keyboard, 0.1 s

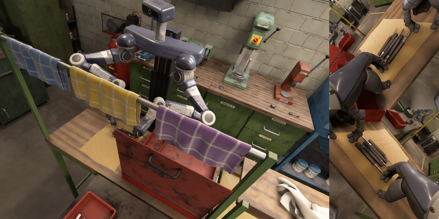R -191 858 799, 0 100 0, -14 0 -99, 27, tips 15 26 125, 23 68 125, 6 68 125, -10 40 66, -22 39 60. L -27 858 713, 0 100 0, 74 0 67, 28, tips 15 -25 124, 24 -68 125, 6 -68 125, -10 -40 66, -21 -39 60. Base. Camera 873, 10 66 74, 99 -15 0

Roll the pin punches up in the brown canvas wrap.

L> middle 1 0 0
